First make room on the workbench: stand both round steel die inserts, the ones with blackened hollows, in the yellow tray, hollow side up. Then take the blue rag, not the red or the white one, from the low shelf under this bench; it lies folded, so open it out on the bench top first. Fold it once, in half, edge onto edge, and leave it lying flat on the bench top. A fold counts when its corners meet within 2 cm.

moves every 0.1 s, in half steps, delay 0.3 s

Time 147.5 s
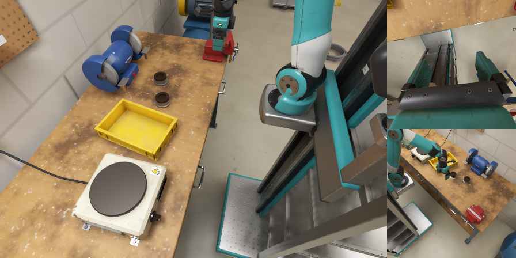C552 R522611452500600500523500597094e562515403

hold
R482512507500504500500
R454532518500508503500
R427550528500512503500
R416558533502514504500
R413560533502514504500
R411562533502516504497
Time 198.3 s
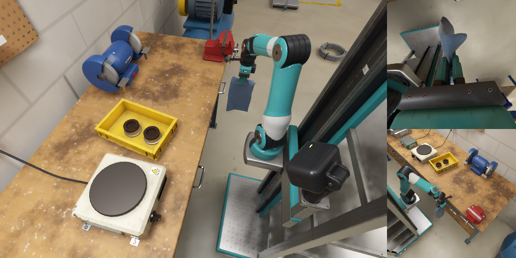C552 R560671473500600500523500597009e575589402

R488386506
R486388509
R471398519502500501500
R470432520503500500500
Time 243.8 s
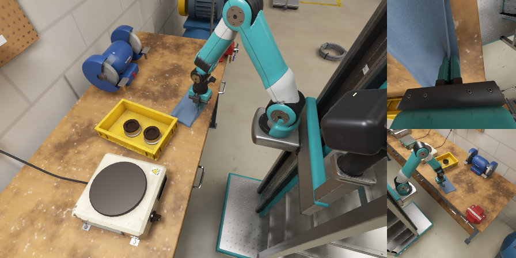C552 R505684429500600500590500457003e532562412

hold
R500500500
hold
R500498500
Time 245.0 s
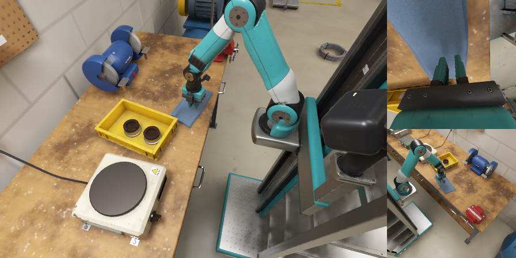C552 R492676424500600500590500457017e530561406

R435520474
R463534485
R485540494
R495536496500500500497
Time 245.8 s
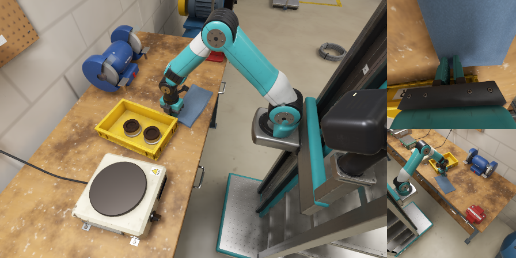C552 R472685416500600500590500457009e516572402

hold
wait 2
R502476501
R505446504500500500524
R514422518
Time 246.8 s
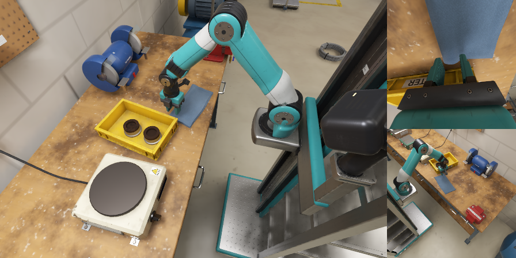C552 R475671420500600500590500457054e525564402

R532458541
R516478522
hold
R500500500
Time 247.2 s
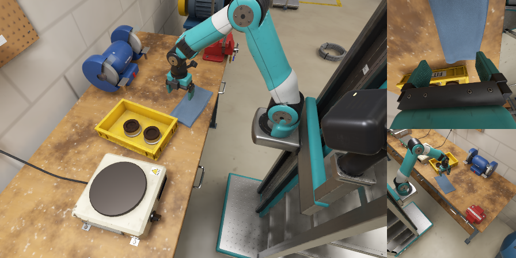C552 R483659430500600500591500457094e536557404

hold
R500500500
hold
hold
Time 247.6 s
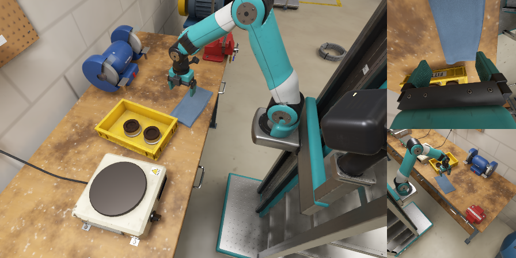C552 R484658431500600500590500457094e537557404

hold
hold
hold
hold
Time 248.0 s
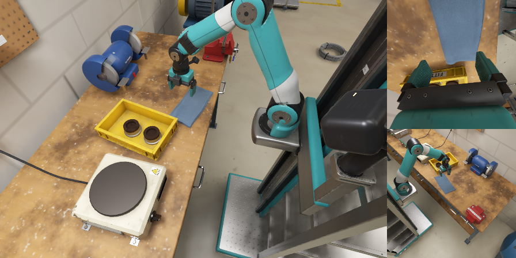C552 R484658431500600500590500457094e537557404

hold
hold
hold
hold
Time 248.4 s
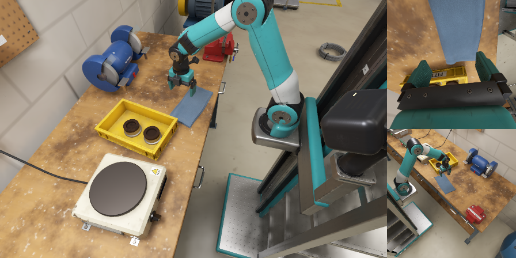C552 R484658431500600500590500457094e537557404

done
